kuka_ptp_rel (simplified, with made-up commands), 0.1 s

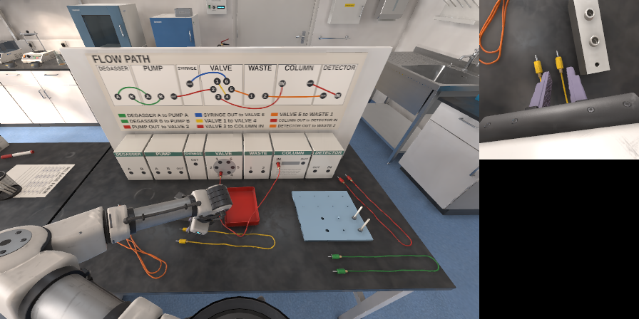R joints -74 93 109 133 -56 -95 -151, 610 167 59, 17 49 -86, 99 -7 16, 26. Torso joints 688. Base. Head 0 41. Camera 254 0 668, 75 0 -66, 0 -100 0

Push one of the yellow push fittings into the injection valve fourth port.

PTP_REL {A1 -0.14, A2 -0.66, A3 1.11, A4 -0.98, A5 1.21, A6 0.77, A7 0.44}
GRIP(20.0)
